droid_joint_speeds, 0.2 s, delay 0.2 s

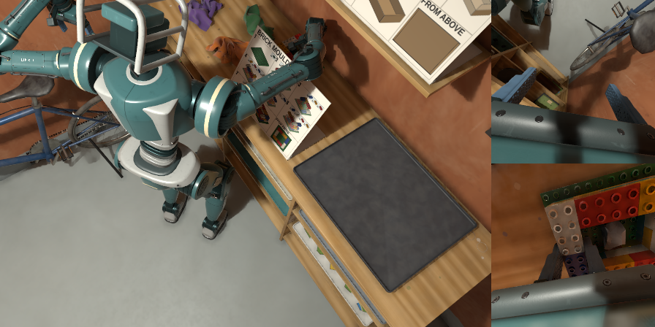R joints 93 38 -122 56 111 -66 50, 580 -354 51, 0 1 -100, 59 81 1, 31. L joints 91 115 -63 135 110 -110 23, 200 424 277, 0 0 -100, 0 100 0, 110. Torso joints 415. Base. Camera -493 -530 1320, 39 17 -91, 39 -92 0

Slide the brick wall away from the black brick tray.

[0.00, 0.00, 0.00, -0.01, 0.00, 0.00, 0.00, 0.79, 0.00, 0.00, 0.00, 0.00, 0.00, 0.00, 0.00, 0.00, 0.000, 0.000, 0.000, 0.00]
